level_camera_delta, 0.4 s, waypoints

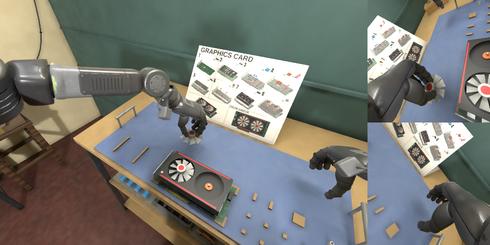R 339 395 216, -1 100 0, 14 0 99, 63, tips 15 8 125, 21 85 126, 4 86 126, -12 86 122, -27 88 109. L 21 408 394, 0 100 1, -98 0 -18, 20, tips 15 -28 124, 21 -62 125, 4 -64 126, -12 -57 122, -28 -59 109. Base. Camera 516, -1 68 74, 100 2 0

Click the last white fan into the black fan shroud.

R500500500500500500501t500500500i500501500m500500500r500500500l500500500 L529501392499501500486t499485496i500508498m501508497r500500500l500499500 B500500500
